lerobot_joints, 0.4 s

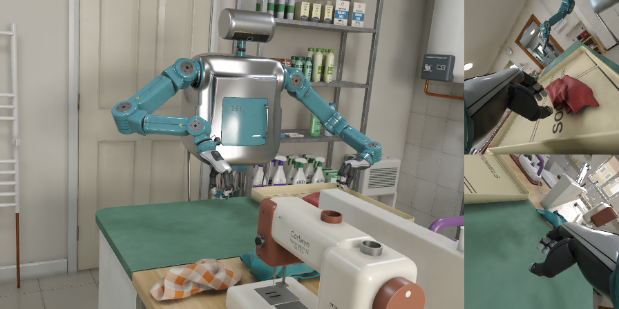R joints 35 55 -47 115 40 -61 34, 463 -249 958, 0 0 -100, 96 29 0, 36, tips 15 22 124, 21 72 126, 4 72 126. L joints -1 54 -8 87 -56 63 87, 380 313 925, 18 -46 -87, -32 81 -50, 24, tips 15 -27 124, 21 -66 125, 4 -67 125. Torso joints 404. Base. Camera 1827 -894 1417, -87 44 -21, 43 90 7
{"right_j1.pos": 34.6, "right_j2.pos": 55.5, "right_j3.pos": -47.0, "right_j4.pos": 114.5, "right_j5.pos": 39.7, "right_j6.pos": -61.1, "right_j7.pos": 33.9, "right_grip.pos": 37, "right_thumb_x.pos": 14.9, "right_thumb_y.pos": 21.5, "right_thumb_z.pos": 124.4, "right_index_x.pos": 21.4, "right_index_y.pos": 71.7, "right_index_z.pos": 125.5, "right_middle_x.pos": 3.9, "right_middle_y.pos": 72.3, "right_middle_z.pos": 125.5, "left_j1.pos": -0.8, "left_j2.pos": 53.7, "left_j3.pos": -8.0, "left_j4.pos": 87.0, "left_j5.pos": -56.3, "left_j6.pos": 63.4, "left_j7.pos": 87.2, "left_grip.pos": 25, "left_thumb_x.pos": 15.1, "left_thumb_y.pos": -27.2, "left_thumb_z.pos": 124.3, "left_index_x.pos": 21.0, "left_index_y.pos": -66.3, "left_index_z.pos": 125.1, "left_middle_x.pos": 4.2, "left_middle_y.pos": -66.7, "left_middle_z.pos": 125.3, "t1.pos": 403.6, "forward.pos": 0.0, "left.pos": 0.0, "turn_left.pos": 0.0}

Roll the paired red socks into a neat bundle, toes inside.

{"right_j1.pos": 34.6, "right_j2.pos": 55.5, "right_j3.pos": -47.0, "right_j4.pos": 114.5, "right_j5.pos": 39.7, "right_j6.pos": -61.1, "right_j7.pos": 33.9, "right_grip.pos": 37, "right_thumb_x.pos": 14.9, "right_thumb_y.pos": 21.1, "right_thumb_z.pos": 124.6, "right_index_x.pos": 21.3, "right_index_y.pos": 72.3, "right_index_z.pos": 125.5, "right_middle_x.pos": 3.8, "right_middle_y.pos": 72.2, "right_middle_z.pos": 125.0, "left_j1.pos": -0.9, "left_j2.pos": 51.8, "left_j3.pos": -9.5, "left_j4.pos": 85.5, "left_j5.pos": -57.1, "left_j6.pos": 63.2, "left_j7.pos": 84.9, "left_grip.pos": 42, "left_thumb_x.pos": 15.1, "left_thumb_y.pos": -19.3, "left_thumb_z.pos": 124.3, "left_index_x.pos": 21.1, "left_index_y.pos": -74.3, "left_index_z.pos": 125.0, "left_middle_x.pos": 4.2, "left_middle_y.pos": -74.7, "left_middle_z.pos": 125.3, "t1.pos": 403.6, "forward.pos": 0.0, "left.pos": -0.1, "turn_left.pos": 0.0}
